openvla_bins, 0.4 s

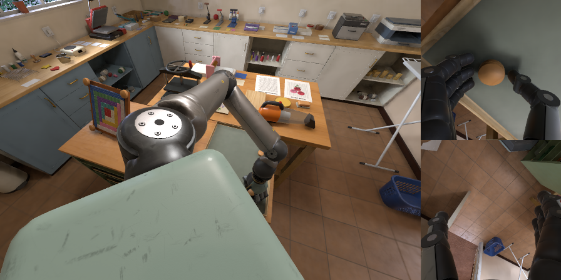R 462 372 74, 0 62 79, -44 -71 55, 126, tips 0 -75 145, 23 74 147, 0 74 147, -23 74 147. L 198 246 706, 2 64 77, -52 -65 55, 50, tips 0 35 145, 23 -33 147, 0 -33 147, -23 -33 147. Base. Head 64 52. Camera 731, 0 -62 -79

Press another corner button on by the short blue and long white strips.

128 128 128 128 128 128 255 128 128 128 128 128 128 128 128 128 128 128 128 128 128 128 128 128 128 80 128 123 128 128 132 128 128 134 128 128 132 128 128 128 128 128 128
